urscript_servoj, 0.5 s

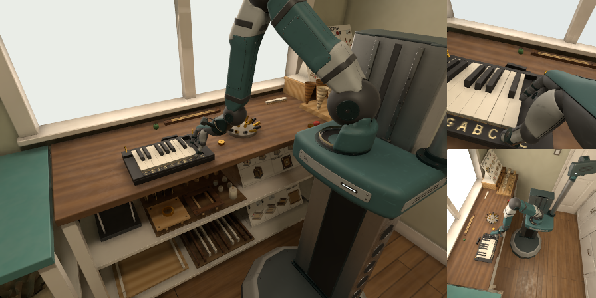R joints 65 40 132 -38 46, 300 -424 43, 51 -6 -86, -17 -98 -3, 43, tips 16 7 125, 15 85 126, 6 44 68. Torso joints 648. Base. Camera 629 350 574, -43 -73 -54, -86 51 0
servoj([1.1269, 0.7065, 2.3110, -0.6648, 0.8082])
rq_move(142)
set_thumb([0.016, 0.007, 0.125])
set_index([0.015, 0.085, 0.126])
set_middle([0.006, 0.044, 0.068])
set_torso([0.648])
set_base([0.000, 0.000, 0.0000])

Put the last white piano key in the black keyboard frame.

servoj([1.1286, 0.5965, 2.3412, -0.5862, 0.8062])
rq_move(147)
set_thumb([0.014, 0.008, 0.125])
set_index([0.016, 0.085, 0.126])
set_middle([0.006, 0.044, 0.074])
set_base([0.000, 0.000, -0.0002])
